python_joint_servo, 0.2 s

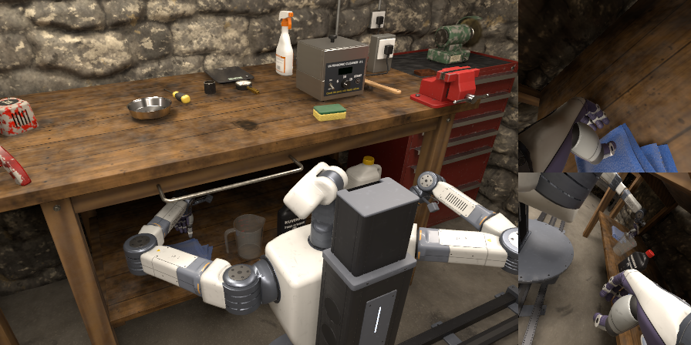R joints 81 137 -70 135 136 -76 -63, 198 -394 621, 0 -2 -100, 50 87 -1, 30, tips 15 24 125, 21 70 126, 4 69 125, -13 70 121, -28 72 109. L joints 84 40 -89 79 69 -64 41, 674 223 486, -15 0 -99, -99 5 15, 32, tips 15 -23 125, 21 -70 126, 4 -70 125, -13 -71 122, -27 -73 109. Torso joints 243. Base. Camera -574 456 1477, 79 -35 -50, -41 -91 -2
right.servo_j([1.413, 2.385, -1.230, 2.365, 2.367, -1.327, -1.095])
right.gripper.move(0.030)
right.move_thumb(0.015, 0.024, 0.125)
right.move_index(0.021, 0.070, 0.126)
right.move_middle(0.004, 0.069, 0.125)
right.move_ring(-0.013, 0.070, 0.121)
right.move_little(-0.028, 0.072, 0.109)
left.servo_j([1.473, 0.700, -1.560, 1.381, 1.197, -1.115, 0.720])
left.gripper.move(0.032)
left.move_thumb(0.015, -0.023, 0.125)
left.move_index(0.021, -0.070, 0.126)
left.move_middle(0.004, -0.070, 0.125)
left.move_ring(-0.013, -0.071, 0.122)
left.move_little(-0.027, -0.073, 0.109)
torso.move(0.243)
base.move(0.000, 0.000, 0.000)

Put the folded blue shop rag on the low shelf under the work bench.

right.move_middle(0.004, 0.069, 0.126)
right.move_ring(-0.013, 0.069, 0.121)
left.servo_j([1.443, 0.695, -1.565, 1.367, 1.178, -1.086, 0.722])
left.move_thumb(0.015, -0.023, 0.124)
base.move(0.000, 0.000, -0.001)
